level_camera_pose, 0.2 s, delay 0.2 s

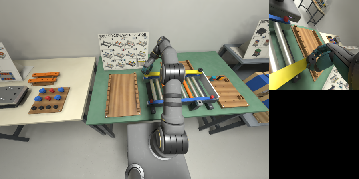R 94 526 521, -1 100 -1, -85 -1 -53, 26, tips 13 20 105, 21 59 105, 6 58 105. Base. Camera 1466, 0 82 57, 100 0 0
R524632380499600499415499447026t500500500i500500500m500500500 B500500500

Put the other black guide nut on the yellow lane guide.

R524632380499600500410499544011t501515496i498491498m500493497
